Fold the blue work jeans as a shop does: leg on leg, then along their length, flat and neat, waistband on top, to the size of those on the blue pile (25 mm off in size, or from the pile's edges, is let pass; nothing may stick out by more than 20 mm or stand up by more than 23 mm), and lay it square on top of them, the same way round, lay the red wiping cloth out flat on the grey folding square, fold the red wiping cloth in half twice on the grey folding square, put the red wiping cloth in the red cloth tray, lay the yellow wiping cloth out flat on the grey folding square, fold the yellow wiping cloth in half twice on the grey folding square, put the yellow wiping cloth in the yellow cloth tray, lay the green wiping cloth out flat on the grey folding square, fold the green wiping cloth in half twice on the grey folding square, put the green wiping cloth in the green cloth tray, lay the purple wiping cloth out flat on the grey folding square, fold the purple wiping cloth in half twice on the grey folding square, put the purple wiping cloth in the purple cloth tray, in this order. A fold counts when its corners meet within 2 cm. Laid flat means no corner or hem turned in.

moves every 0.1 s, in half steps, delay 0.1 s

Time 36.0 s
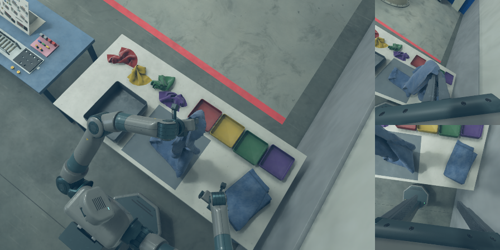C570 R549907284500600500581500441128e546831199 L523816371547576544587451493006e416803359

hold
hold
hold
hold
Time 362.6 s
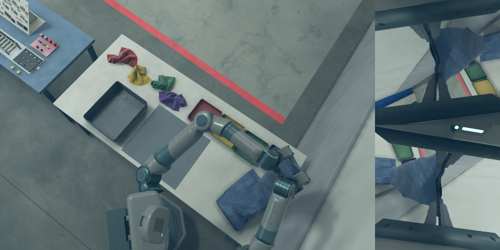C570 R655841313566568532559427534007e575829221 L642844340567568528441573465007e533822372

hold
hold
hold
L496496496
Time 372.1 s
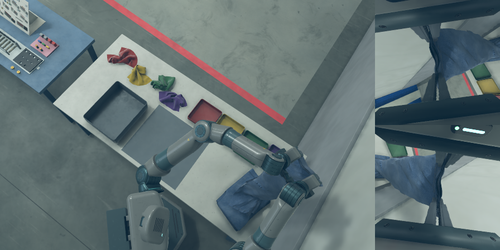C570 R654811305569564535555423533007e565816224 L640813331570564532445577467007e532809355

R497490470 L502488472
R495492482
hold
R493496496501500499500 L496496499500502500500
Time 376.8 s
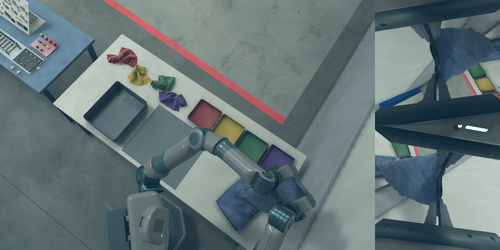C570 R637798284570563534556422528007e563808200 L625799311571563531443577472007e526799344

hold
hold
hold
hold
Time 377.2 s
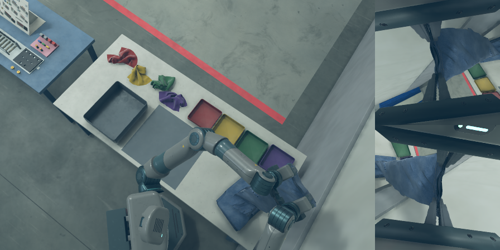C570 R637798283570563534556422528007e563808200 L625799311571563531443577472007e526799344

hold
hold
hold
hold
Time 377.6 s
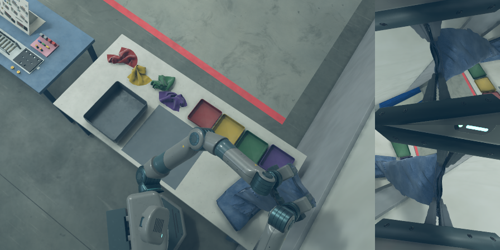C570 R637798283570563534556422528007e563808200 L625799311571563531443577472007e526799344

hold
hold
hold
hold
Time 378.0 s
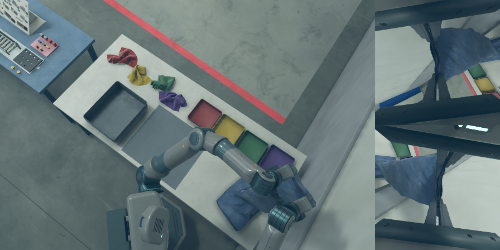C570 R637798283570563534556422528007e563808200 L625799311571563531443577472007e526799344

hold
hold
hold
hold
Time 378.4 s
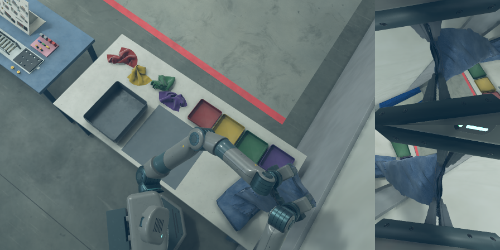C570 R637798283570563534557422528007e563808200 L625799311571563531443577472007e526799344

hold
hold
hold
hold
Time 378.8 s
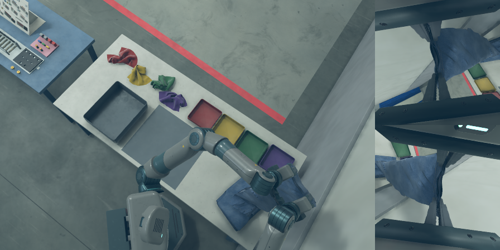C570 R637798283570563534556422528007e563808200 L625799311571563531443577472007e526799344

hold
hold
hold
hold
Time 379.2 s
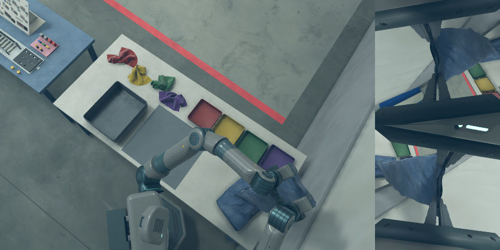C570 R637798283570563534556422528007e563808200 L625799311571563531443577472007e526799344

hold
hold
hold
hold
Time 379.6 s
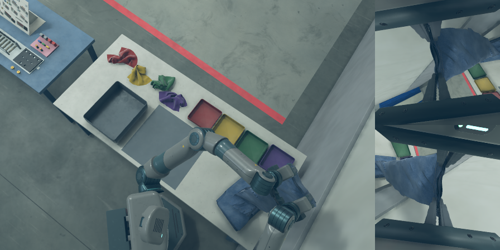C570 R637798283570563534557422528007e563808200 L625799311571563531443577472007e526799344

hold
hold
hold
hold
R490486493501502499500 L490486493
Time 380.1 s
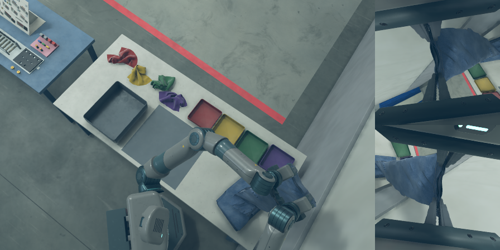C570 R637798283570563534556422528007e563808200 L625799311571563531443577472007e526799344

R484472488 L484474488501502499500
R472450474501504499500 L475452477501504499500
R461432462501506499500 L466434466501506499500
R450418451503508500500 L458416454503508500500
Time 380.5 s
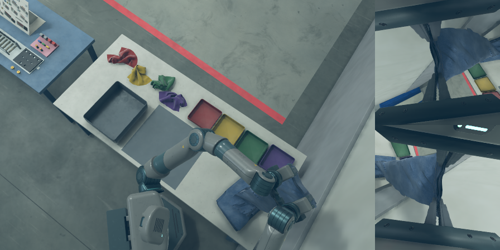C570 R636796282570563534557422528007e561807200 L624797310571563530443577472007e525798342

R442412445503508500500 L452410446503508500500
R439414439503508500500 L446410440503508500500
R438422438 L446420437
R439440439500506500500e461468478 L446440440501504499500
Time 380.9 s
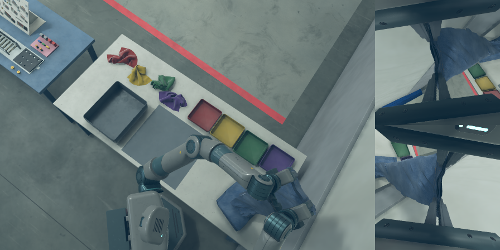C570 R629783275571563532558422525007e555801199 L617784303572563528442577475007e522794332

R441458443 L445460444
R439476445 L441478446501502499500e473482470
R435488443 L435488443
R429496441 L428494440
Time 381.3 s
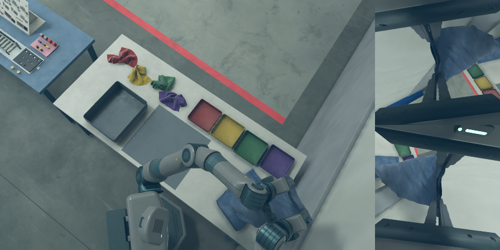C570 R620776265572563530558422523007e549797194 L610776294573563527441578477007e518790323

R425498437 L423496436
R422498434 L420498433
R420498433e483502427 L418498433
R421500436 L419500437
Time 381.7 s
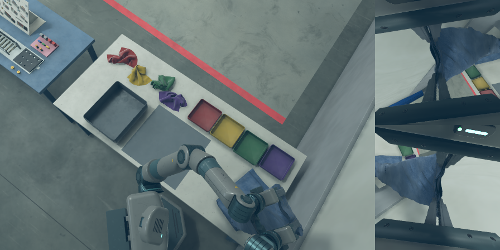C570 R609775256572563530558422523007e547797182 L599776284573563527442578477007e513787320

R424500438 L422500440e469484475
R428500445 L428498448
R436500452 L436498455
R444502460 L443500462
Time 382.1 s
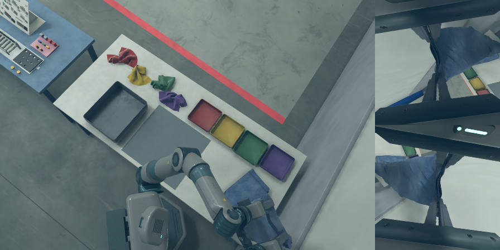C570 R598776246572562530558422523007e544797171 L587776274573563527442578477007e508785317

R452504467 L450504468
R456510471 L455510470
R458514472 L456516471
R456520474e490508461 L458524472
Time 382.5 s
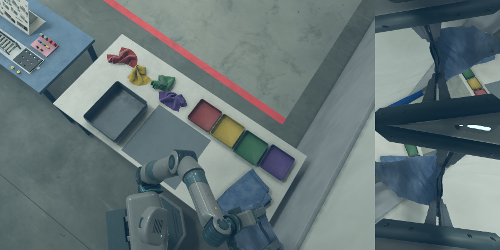C570 R591777239572563530558422523007e542798165 L580777268573563527442578477007e505783315

R458524475500500503500e481506456 L459528474500500503500
R462528476e472504453 L462530476
R467530480 L467532480
R471530484 L472532486
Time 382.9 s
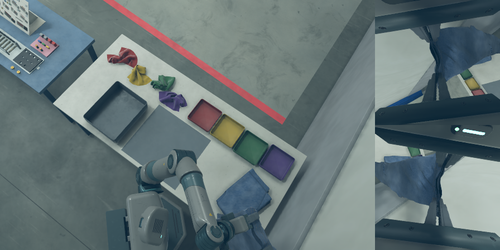C570 R585781235571563530559423523007e539800158 L574781263572563527441577477007e504783314

R478530488 L478532491
R486528495 L486530498
R492526500 L492526500e505500513
R494524503 L494524503
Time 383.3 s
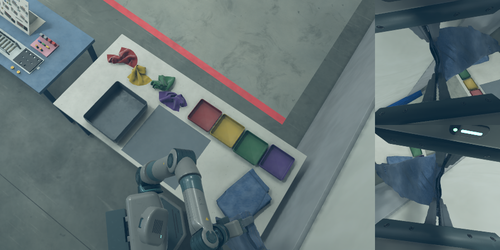C570 R582786232571564530559423523007e538802153 L571787261572564527441577477007e504783316

R494524503 L494524503
R494524503 L494524503
R494522503 L497522503
R497520506 L499522504
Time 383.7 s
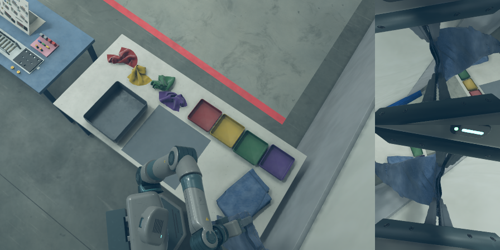C570 R582790233571564530559423523007e539803150 L571791261572564527441577477007e505783318

R499520507 L500520506
R500520508 L502520507
R500518508 L503518508
R503516511 L505518510
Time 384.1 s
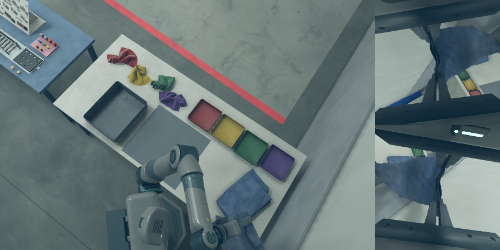C570 R582794233571564530559423523007e540805149 L572795261572564527440577477007e507784320

R506514514 L508516512
R514512518e507504507 L512514516
R519512520 L518510522
R524508524 L524508527
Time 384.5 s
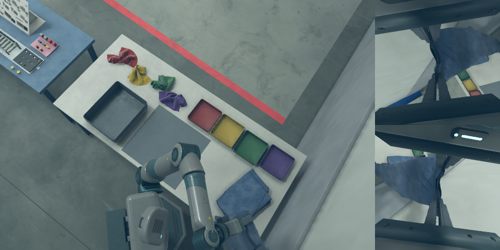C570 R584797234571564530559423523007e542806149 L574798262572564527440577477007e508785322

R528504528 L528504531e514508523
R534500537 L534502537
R541500541 L541500541
R547498546 L547500546500500497500
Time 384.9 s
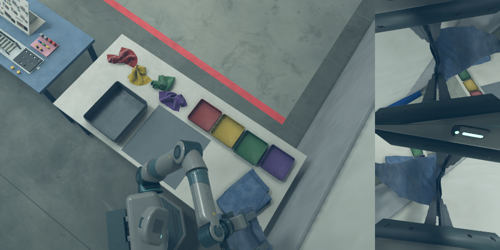C570 R589799238571564530560423523007e544806152 L579799267572564527440577477007e511786326

R552498550 L552500550
R555500553501502496500 L553500554
R556500554 L553500554
R555500553e525500541 L552500553e520516532
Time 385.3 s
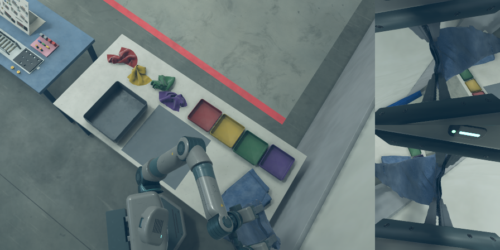C570 R597799245571564530560423523007e548806158 L587800273572564527441577477007e514789330

R552500550 L549500550
R552500547 L549500547501500496500
R549500547 L547500546
R550502546501500499500 L549502547
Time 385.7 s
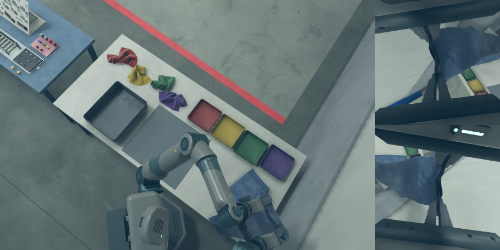C570 R607800253572563530559423523007e552806165 L596801281572564527441577477007e517791335

R552502547 L550504549
R552502547 L550506549
R549502547 L548506549
R548504549 L546504547
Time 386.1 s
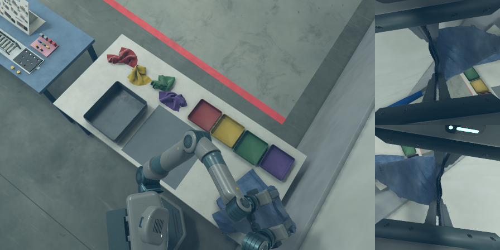C570 R616801260571563530559423523007e556807172 L605802288573563527441578477007e520794339

R545504549 L545504546e518518519
R543506548 L542504546
R543508548 L542506546
R543510548 L539508546
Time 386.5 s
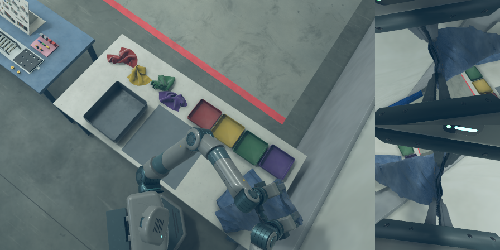C570 R624802267571563530559423523007e559807180 L613803295573563527441578477007e523797343

R543514548501498499500 L538512548
R543518548 L538514548500498500500
R542518549501496499500 L539516546
R540518548 L540516545501496499500
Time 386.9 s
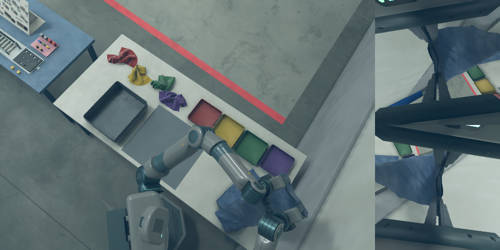C570 R631804274571563530559423523007e562809187 L619805303573563527441578477007e526800346

R538518548501496499500 L540518545501496499500
R536516546 L537516545e518520513
R535516545 L536516546501498499500
R537514545500498497500 L535512548500498497500
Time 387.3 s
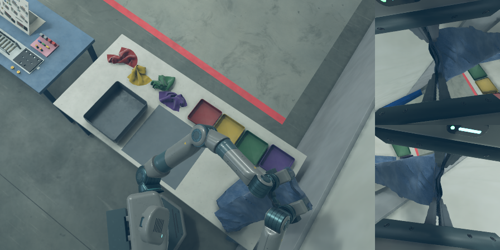C570 R638808282571563532558423524007e565812194 L627809310572563529442577476007e528803349

R540512548 L536510549
R543512550501498496500 L538510551501498496500
R545512552503498497500 L539512552
R543510550503498497500 L541510551501498496500
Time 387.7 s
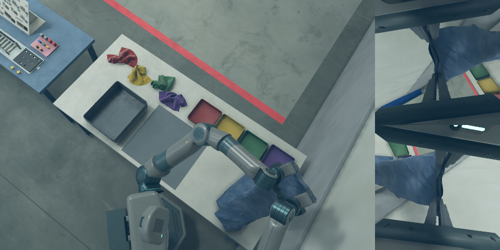C570 R645810289571563532558422525007e567814202 L633811317572563529442578475007e530806352

R540508545 L537508545501498496500
R530506535 L528506534
R521504525 L519504523
R509500511501500496500 L509500511
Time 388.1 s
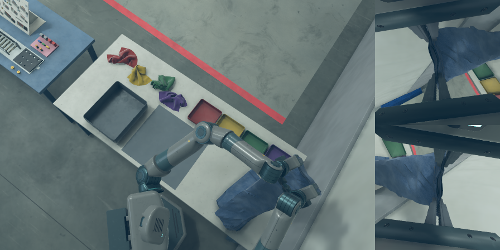C570 R652813297570563534557422526007e568816212 L640813325572562530443578474007e533809354

hold
R497496497
R496496496501500499500
L496496499
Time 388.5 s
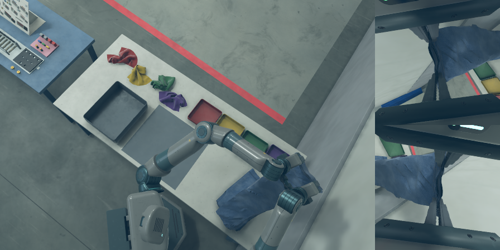C570 R654813299571561534556421526007e569817214 L641814327573562530444579475007e533810354

hold
hold
hold
hold
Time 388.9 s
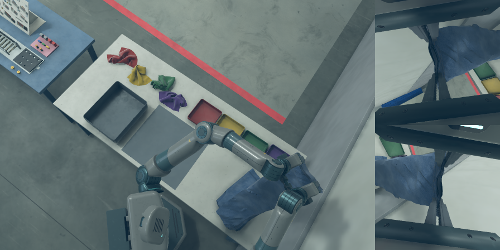C570 R654813299571561534556421525007e569817214 L642814327573562531444579475007e533810354

hold
hold
hold
hold
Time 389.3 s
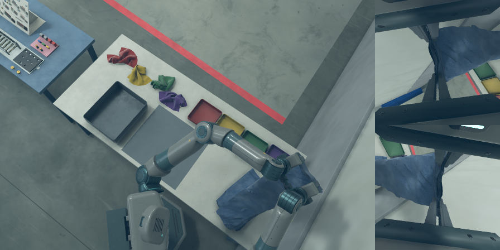C570 R654813299571561534556421526007e569817214 L641814327573562531444579475007e533810354

hold
hold
hold
hold
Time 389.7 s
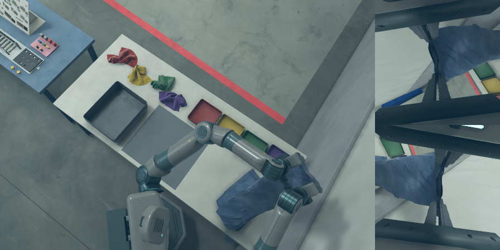C570 R654813299571561534556421525007e569817214 L641814327573562531444579475007e533810354

hold
hold
hold
hold
